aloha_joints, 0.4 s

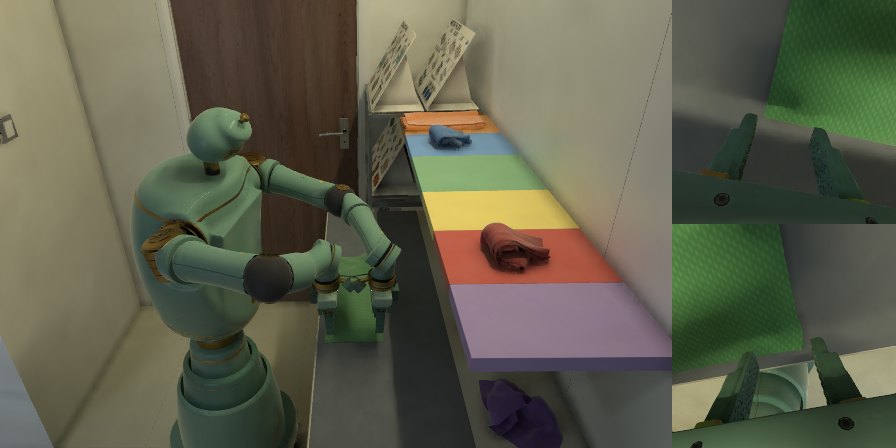R joints 113 28 -118 119 111 -75 98, 402 -95 908, 2 3 -100, 21 -98 -3, 48. L joints 91 -8 -88 55 118 -109 -69, 527 -67 910, -4 2 -100, -22 97 3, 48. Torso joints 297. Base. Camera 669 -1069 1767, -21 85 -49, 97 22 -3
[1.583, -0.133, -1.538, 0.965, 2.064, -1.907, -1.207, 0.44, 1.973, 0.482, -2.053, 2.075, 1.938, -1.311, 1.704, 0.44, 0.297, 0.000, 0.000, 0.000]

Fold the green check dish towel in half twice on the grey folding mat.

[1.545, -0.142, -1.554, 0.963, 2.008, -1.876, -1.226, 0.48, 1.926, 0.478, -2.064, 2.055, 1.901, -1.288, 1.690, 0.48, 0.297, 0.000, 0.000, 0.000]
